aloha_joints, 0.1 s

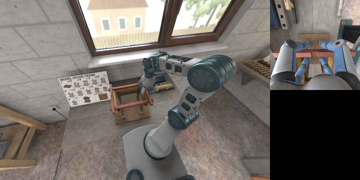R joints 63 -81 -1 121 0 61 -115, 416 -52 266, -1 0 -100, -69 72 0, 61, tips 0 -40 158, 40 0 157, 0 40 157, -40 0 158. Torso joints 582. Base. Head -14 52. Camera 13 144 828, 60 -15 -78, -25 -97 0
[1.092, -1.417, -0.026, 2.109, -0.006, 1.063, -2.001, 0.38, 0.000, -0.040, 0.158, 0.040, 0.000, 0.157, 0.000, 0.040, 0.157, -0.040, 0.000, 0.158, 0.582, 0.000, 0.000, 0.000, -0.251, 0.902]

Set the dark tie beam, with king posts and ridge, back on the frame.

[1.088, -1.412, -0.041, 2.092, -0.006, 1.095, -2.001, 0.38, 0.000, -0.041, 0.157, 0.039, 0.000, 0.157, 0.000, 0.040, 0.157, -0.040, 0.000, 0.158, 0.582, 0.000, 0.000, 0.000, -0.253, 0.901]
